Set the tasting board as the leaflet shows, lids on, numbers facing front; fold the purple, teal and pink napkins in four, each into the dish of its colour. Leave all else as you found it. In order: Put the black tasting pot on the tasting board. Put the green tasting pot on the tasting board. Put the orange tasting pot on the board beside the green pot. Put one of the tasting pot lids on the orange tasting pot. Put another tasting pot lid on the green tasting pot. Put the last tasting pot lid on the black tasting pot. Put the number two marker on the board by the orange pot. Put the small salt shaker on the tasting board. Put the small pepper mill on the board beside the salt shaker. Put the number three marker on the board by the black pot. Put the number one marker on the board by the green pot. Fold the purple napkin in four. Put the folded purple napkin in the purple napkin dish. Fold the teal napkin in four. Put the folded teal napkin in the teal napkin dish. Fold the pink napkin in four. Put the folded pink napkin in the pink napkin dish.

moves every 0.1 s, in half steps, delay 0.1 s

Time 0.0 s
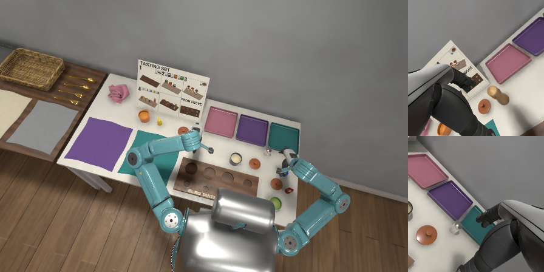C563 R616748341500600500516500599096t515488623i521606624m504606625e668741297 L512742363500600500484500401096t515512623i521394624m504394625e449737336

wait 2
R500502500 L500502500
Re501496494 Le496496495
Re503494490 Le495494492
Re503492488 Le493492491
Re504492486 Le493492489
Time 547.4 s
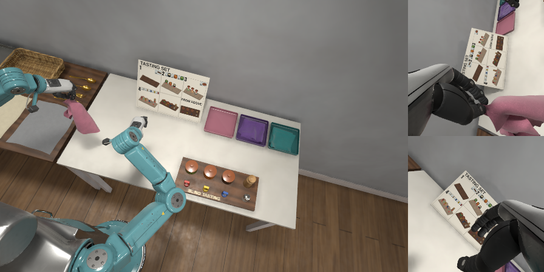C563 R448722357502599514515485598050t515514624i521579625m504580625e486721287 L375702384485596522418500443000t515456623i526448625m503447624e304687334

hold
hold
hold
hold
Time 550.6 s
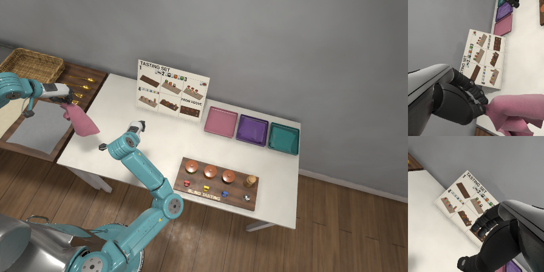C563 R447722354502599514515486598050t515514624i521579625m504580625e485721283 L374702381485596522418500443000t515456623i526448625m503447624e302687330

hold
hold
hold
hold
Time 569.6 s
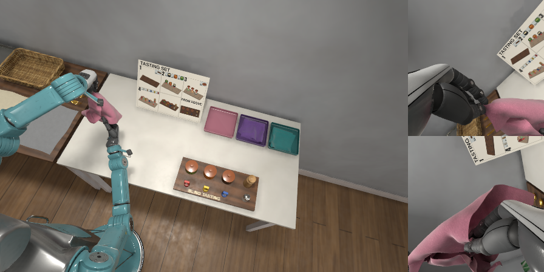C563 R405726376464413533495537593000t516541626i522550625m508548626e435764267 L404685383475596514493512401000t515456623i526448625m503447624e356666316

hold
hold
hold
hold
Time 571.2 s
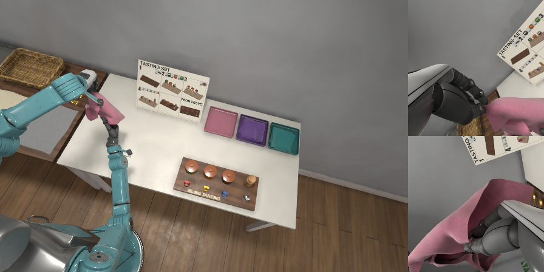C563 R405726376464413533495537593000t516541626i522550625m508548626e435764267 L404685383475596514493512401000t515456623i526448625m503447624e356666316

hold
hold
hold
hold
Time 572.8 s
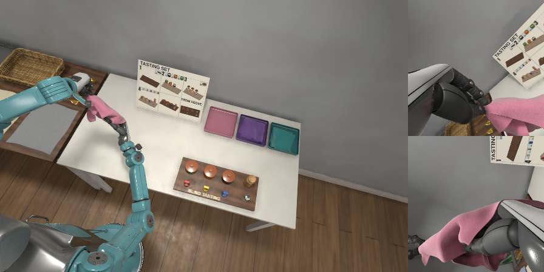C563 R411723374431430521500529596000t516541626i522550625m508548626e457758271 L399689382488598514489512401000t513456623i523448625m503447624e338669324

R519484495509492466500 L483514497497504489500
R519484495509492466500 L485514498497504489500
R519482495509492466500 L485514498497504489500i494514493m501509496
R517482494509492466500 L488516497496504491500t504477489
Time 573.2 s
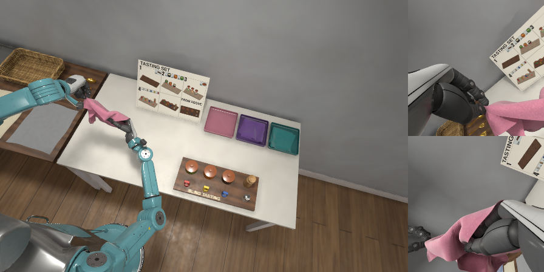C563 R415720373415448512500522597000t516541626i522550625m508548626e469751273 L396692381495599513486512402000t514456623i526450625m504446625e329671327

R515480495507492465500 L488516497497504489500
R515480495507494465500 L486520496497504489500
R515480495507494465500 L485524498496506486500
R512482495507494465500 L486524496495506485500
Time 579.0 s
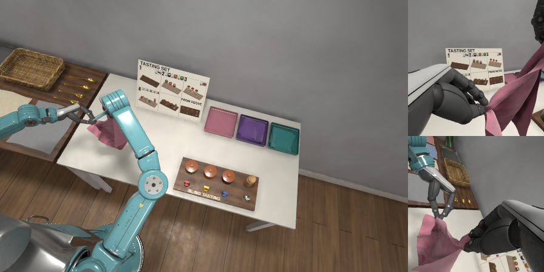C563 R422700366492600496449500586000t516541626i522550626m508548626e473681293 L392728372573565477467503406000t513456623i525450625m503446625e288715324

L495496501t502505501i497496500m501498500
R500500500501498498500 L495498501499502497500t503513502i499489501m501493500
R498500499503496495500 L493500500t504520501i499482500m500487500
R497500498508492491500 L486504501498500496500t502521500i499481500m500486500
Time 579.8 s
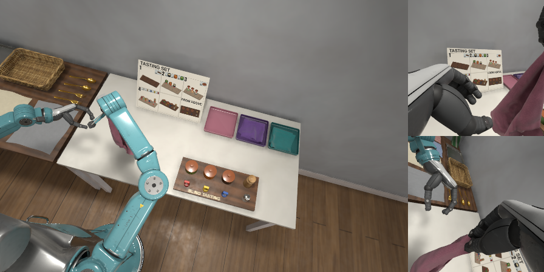C563 R421700366501600503442498581000t516541626i522550626m508548626e474681292 L388728372576560475466503406037t515480624i521427625m504428625e284717321

R493500496518480478500 L469512498495504488500
R491500495519480479500 L469512498495504488500
R493502496521480480500 L472518497494502490500
R493504496521478480500 L474520496494502490500
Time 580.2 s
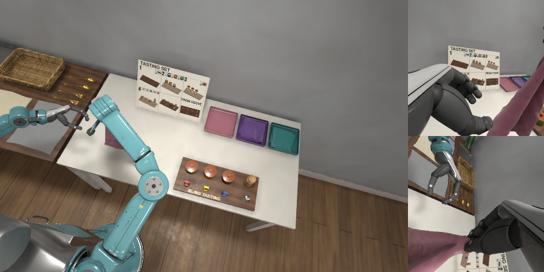C563 R420699366515597518430498572000t516541626i522549625m508548626e475679291 L381731371580553471465503407036t515479624i521427625m504428625e278719317

R493502496520478482500 L477522496494502487500
R491502495522478483500 L480524495494502487500
R493502496524478484500 L481528493494502487500
R493502496523480485500 L483530493494502487500
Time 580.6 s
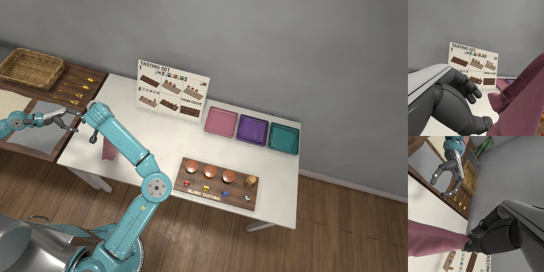C563 R419700365524590536419497559000t516541626i522549625m508548626e477680290 L376735370584545468464502407036t515479624i521427625m504428625e275724313

R491502495524480486500 L485532491493502489500
R490502497524478486500 L487534490494502490500
R493504496524478486500 L490534489495504488500
R493504496523478488500 L490534489494504487500
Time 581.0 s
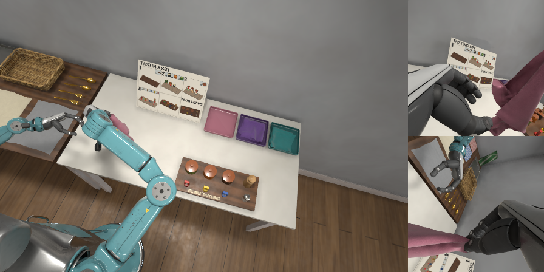C563 R417700365526579555411497546000t516541626i522549625m508547626e481682288 L373741368587536465463501407036t515479624i521427625m504428625e274730309

R494506499523480488500 L491534492493502489500
R494502499521482489500 L491530492494502490500
R495502497517486491500 L492522493497500494500
R497500498510490494500 L496514495498500496500
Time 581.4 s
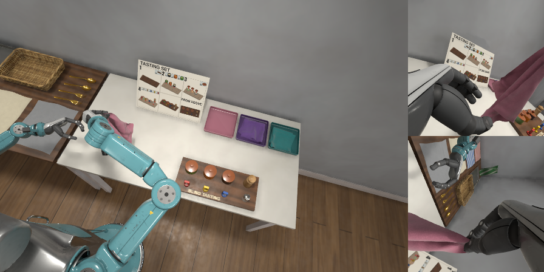C563 R416700365523568570406498533000t516540626i522548625m507547625e485685286 L371747367588528463461500408036t515479624i521427625m504428625e275737305

R498502499506494497500t502533485 L497510498498500496500
R500502500504496498500
hold
hold
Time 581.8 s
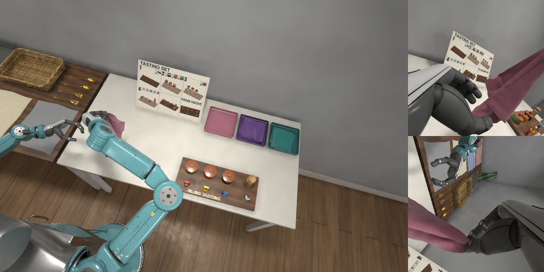C563 R415700365521561576404500526000t516540626i522548625m507547625e486687285 L370750366589524462461500408036t515479624i521427625m504428625e275739303

hold
hold
hold
hold
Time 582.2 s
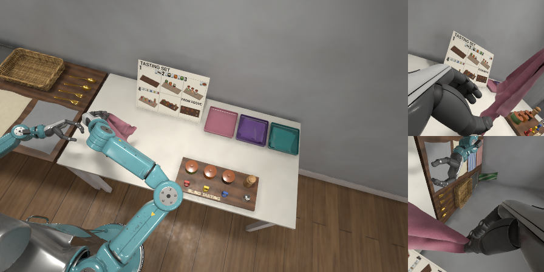C563 R415700365521561576403500526000t516540626i522548625m507546625e486687285 L370750366589524462461500408036t515479624i521427625m504428625e275739303

hold
hold
hold
hold
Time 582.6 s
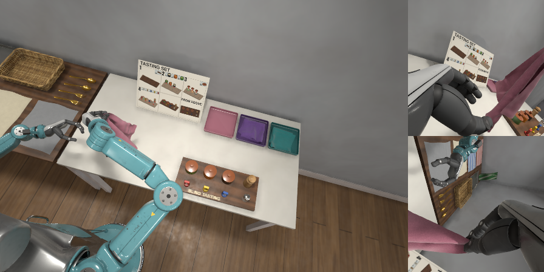C563 R415700365521561576403500526000t516540626i522548625m507546625e486687285 L370750366589524462461500408036t515479624i521427625m504428625e275739303

hold
hold
R500500500
hold
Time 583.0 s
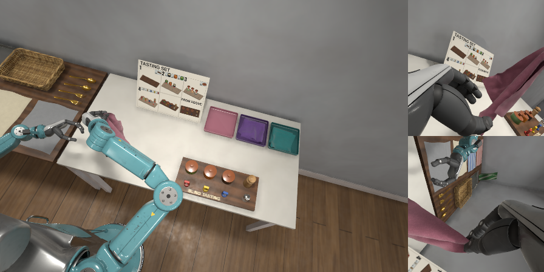C563 R415700365521561576403500526000t516540626i522548625m507546625e486687285 L370750366589524462461500408036t515479624i521427625m504428625e275739303

hold
hold
hold
hold
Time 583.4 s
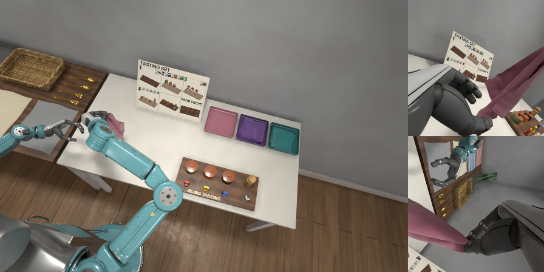C563 R415700365521561576403500526000t516539626i522548625m507546625e486687285 L370750366589524462461500408036t515479624i521427625m504428625e275739303

hold
hold
hold
hold
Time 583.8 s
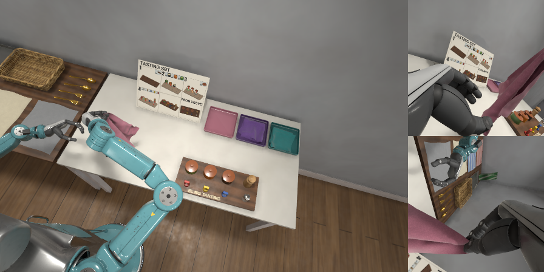C563 R415700365521561576403500526000t516539626i522548625m507546625e486687285 L370750366589524462461500408036t515479624i521427625m504428625e275739303

hold
hold
hold
hold
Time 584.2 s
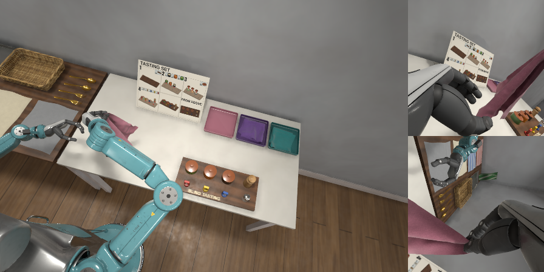C563 R415700365521561576403500526000t516540626i522548625m507545625e486687285 L370750366589524462461500408036t515479624i521427625m504428625e275739303

hold
hold
hold
hold
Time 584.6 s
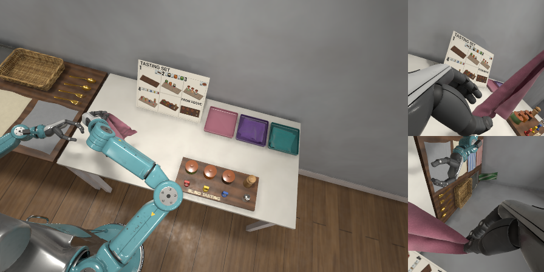C563 R415700365521561576403500526000t516540626i522548625m507546625e486687285 L370750366589524462461500408036t515479624i521427625m504428625e275739303

hold
hold
hold
hold
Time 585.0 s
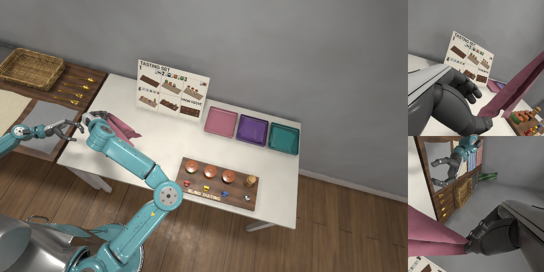C563 R415700365521561576403500526000t516540626i522548625m507546625e486687285 L370750366589524462461500408036t515479624i521427625m504428625e275739303

hold
hold
hold
hold
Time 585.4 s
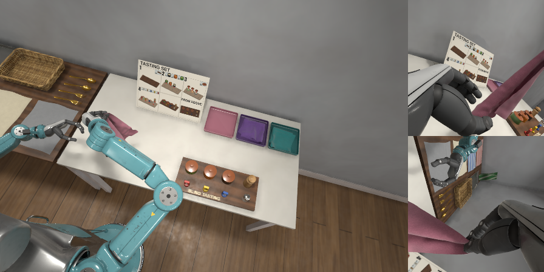C563 R415700365521561576403500526000t516540626i522548625m507546625e486687285 L370750366589524462461500408036t515479624i521427625m504428625e275739303

hold
hold
hold
hold
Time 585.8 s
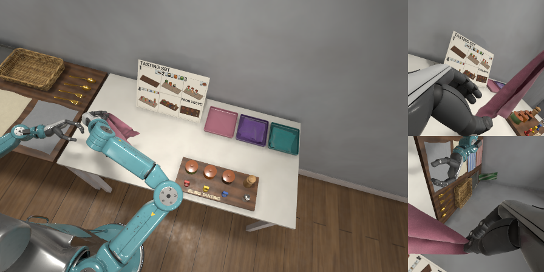C563 R415700365521561576403500526000t516540626i522548625m507546625e486687285 L370750366589524462461500408036t515479624i521427625m504428625e275739303

hold
hold
hold
hold
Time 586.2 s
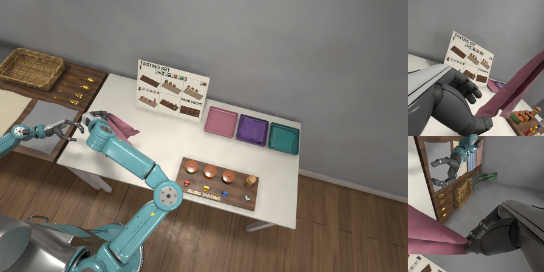C563 R415700365521561576403500526000t516540626i522548625m507546625e486687285 L370750366589524462461500408036t515479624i521427625m504428625e275739303

hold
hold
hold
hold
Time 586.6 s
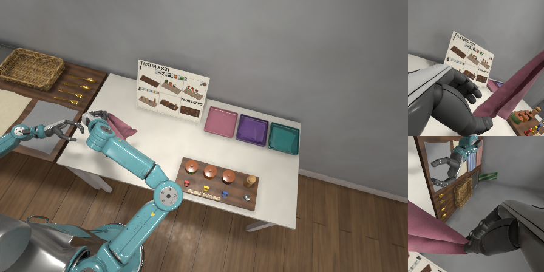C563 R415700365521561576403500526000t516540626i522548625m507546625e486687285 L370750366589524462461500408036t515479624i521427625m504428625e275739303

hold
hold
hold
hold
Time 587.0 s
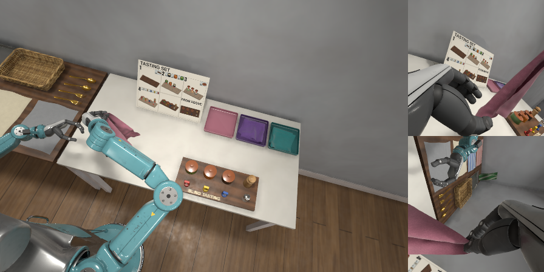C563 R415700365521561576403500526000t516540626i522548625m507546625e486687285 L370750366589524462461500408036t515479624i521427625m504428625e275739303

hold
hold
hold
hold
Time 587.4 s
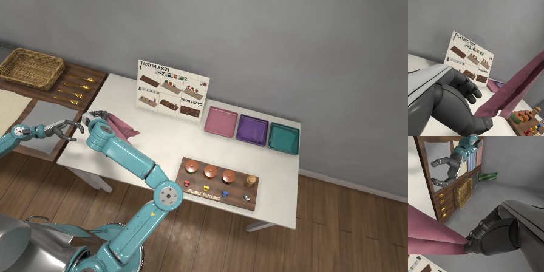C563 R415700365521561576403500526000t516540626i522548625m507546625e486687285 L370750366589524462461500408036t515479624i521427625m504428625e275739303

hold
hold
hold
hold
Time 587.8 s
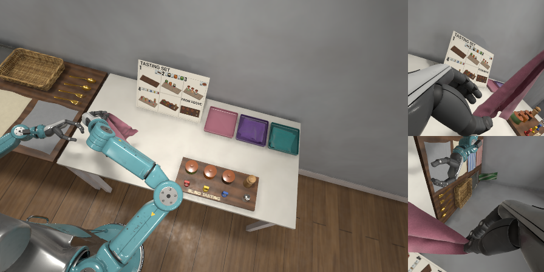C563 R415700365521561576403500526000t516540626i522548625m507546625e486687285 L370750366589524462461500408036t515479624i521427625m504428625e275739303

hold
hold
hold
hold
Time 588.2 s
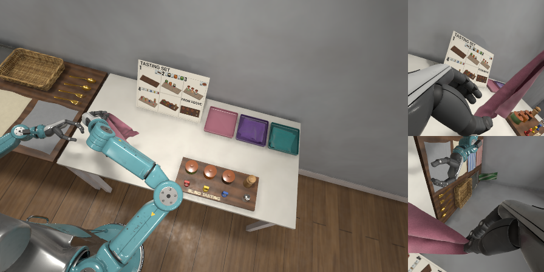C563 R415700365521561576403500526000t516540626i522548625m507546625e486687285 L370750366589524462461500408036t515479624i521427625m504428625e275739303

hold
hold
hold
hold
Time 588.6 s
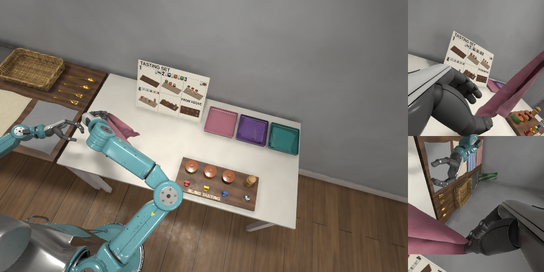C563 R415700365521561576403500526000t516540626i522548625m507546625e486687285 L370750366589524462461500408036t515479624i521427625m504428625e275739303

hold
hold
hold
hold
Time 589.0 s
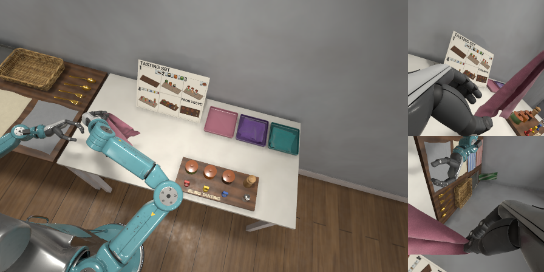C563 R415700365521561576403500526000t516540626i522548625m507546625e486687285 L370750366589524462461500408036t515479624i521427625m504428625e275739303

hold
hold
hold
hold
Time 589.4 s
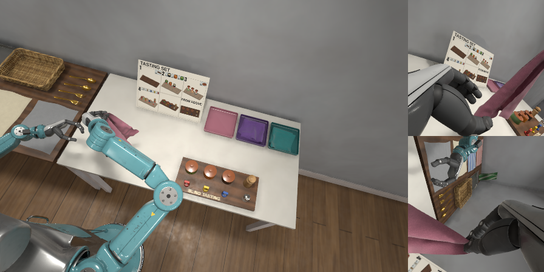C563 R415700365521561576403500526000t516540626i522548625m507546625e486687285 L370750366589524462461500408036t515479624i521427625m504428625e275739303

hold
hold
hold
hold
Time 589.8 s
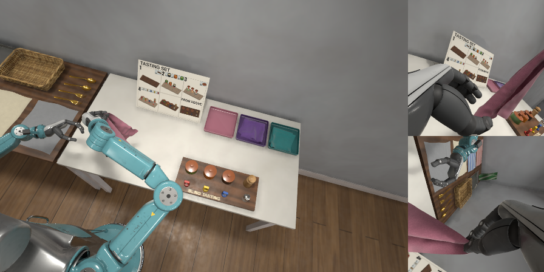C563 R415700365521561576403500526000t516540626i522548625m507546625e486687285 L370750366589524462461500408036t515479624i521427625m504428625e275739303

hold
hold
hold
hold
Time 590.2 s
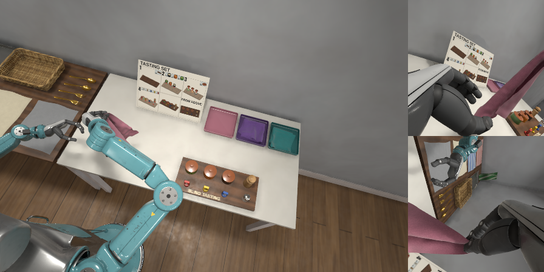C563 R415700365521561576403500526000t516540626i522548625m507546625e486687285 L370750366589524462461500408036t515479624i521427625m504428625e275739303

hold
hold
hold
hold
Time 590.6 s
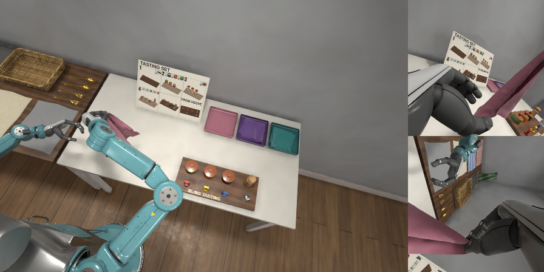C563 R415700365521561576403500526000t516540626i522548625m507546625e486687285 L370750366589524462461500408036t515479624i521427625m504428625e275739303

hold
hold
hold
hold
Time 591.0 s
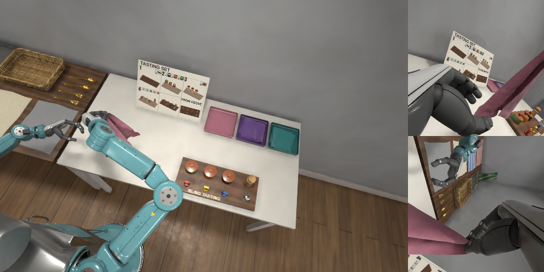C563 R415700365521561576403500526000t516540626i522548625m507546625e486687285 L370750366589524462461500408036t515479624i521427625m504428625e275739303

hold
hold
hold
hold
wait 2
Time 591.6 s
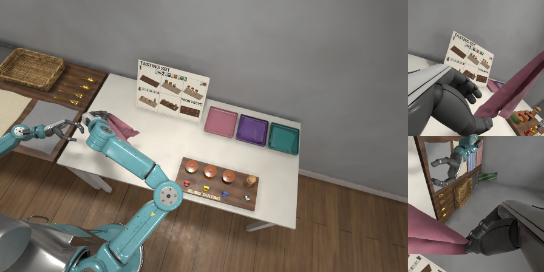C563 R415700365521561576403500526000t516540626i522548625m507546625e486687285 L370750366589524462461500408036t515479624i521427625m504428625e275739303

hold
hold
hold
hold
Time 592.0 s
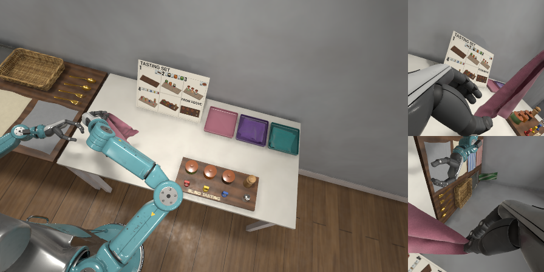C563 R415700365521561576403500526000t516540626i522548625m507546625e486687285 L370750366589524462461500408036t515479624i521427625m504428625e275739303

hold
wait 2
L509504501
L521506501i500501500
L538512499500498500500t500496500m500501500
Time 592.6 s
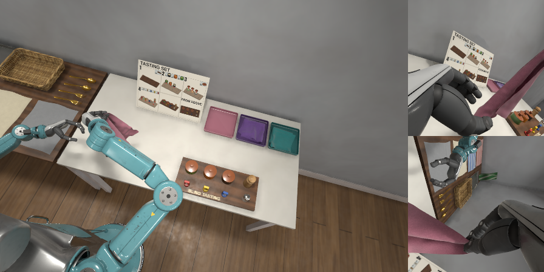C563 R415700365521561576403500526000t516540626i522548625m507546625e486687285 L371751366589524462461500408036t515479624i521427625m504428625e276739304

L554518499500496500500t500499500e524506514
L566522499500494500500t500497500
L570522500500494500500t500495499i500503500m500502500
L568522499500494500500t499500500i500499500m499500500
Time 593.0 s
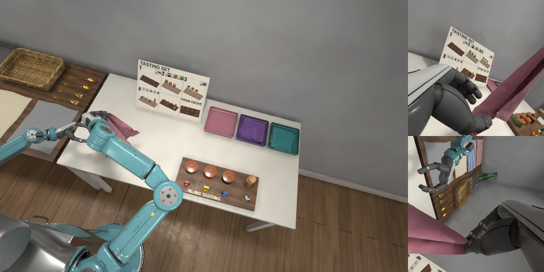C563 R415700365521561576403500526000t516540626i522548625m507546625e486686285 L381754366590524464463500407033t516477624i521428625m504429625e281741307

L561520499502494501500t500496500i500502500m500502500
L544516500t500503500i500500501m500500501
Rt502533485 L528510500500498500500t500502500i500501500m501500500
L512504500m500499500
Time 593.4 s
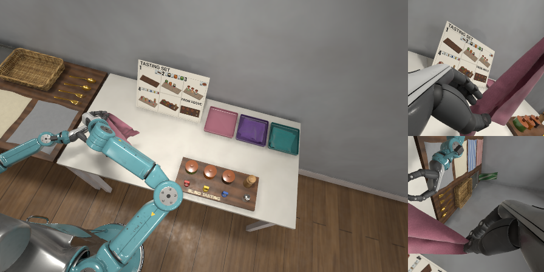C563 R415700365521561576403500526000t516539626i522548625m507546625e486686285 L394758366591524467466500406030t515474624i521430626m504430626e289744310

hold
hold
hold
hold
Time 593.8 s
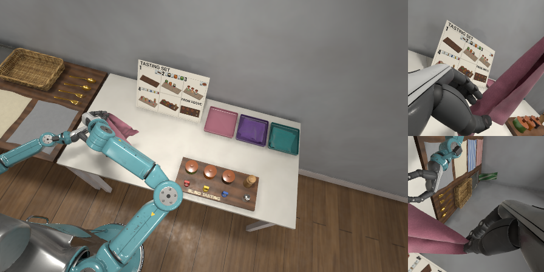C563 R415700365521561576403500526000t516539626i522548625m507546625e486686285 L395758366591524467467500406032t515476624i521430625m504429625e290744310

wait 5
L505502499
L515504495
L526506492
L532508489
L536510486
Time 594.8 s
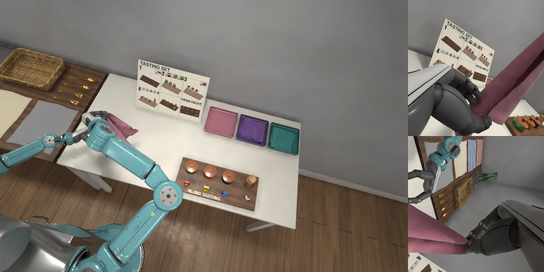C563 R415700365521561576403500526000t516539626i522548625m507546625e486687285 L398759365591524467466500406032t515476624i521430625m504429625e292745310

L536510486
L529508490
L520506493
hold
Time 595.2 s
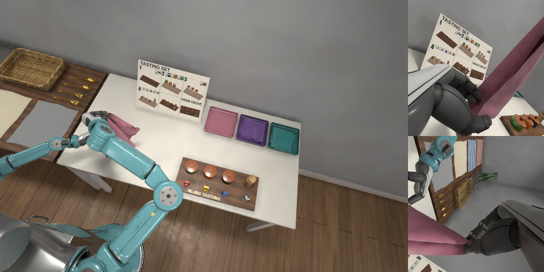C563 R415700365521561576403500526000t516539626i522548625m507546625e486686285 L405761362591524467466500406032t515476624i521430625m504429625e296745312

L503500499
hold
hold
hold
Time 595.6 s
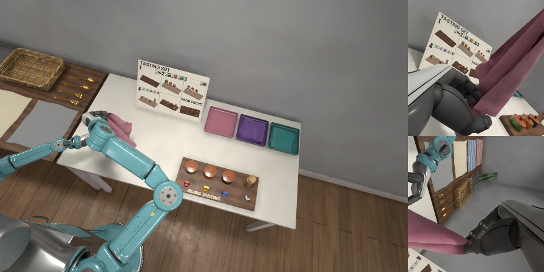C563 R415700365521561576403500526000t516539626i522548625m507546625e486686285 L407761362591524467467500406032t515476624i521430625m504429625e297745312

hold
hold
hold
hold
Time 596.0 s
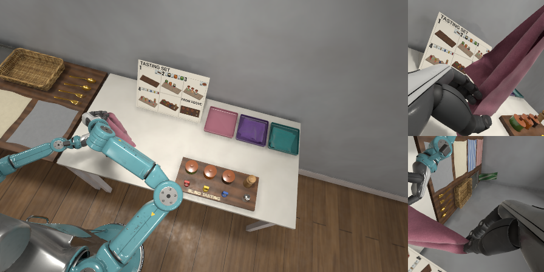C563 R415700365521561576403500526000t516539626i522548625m507546625e486687285 L407761362591524467467500406032t515476624i521430625m504429625e296745312

hold
hold
hold
hold
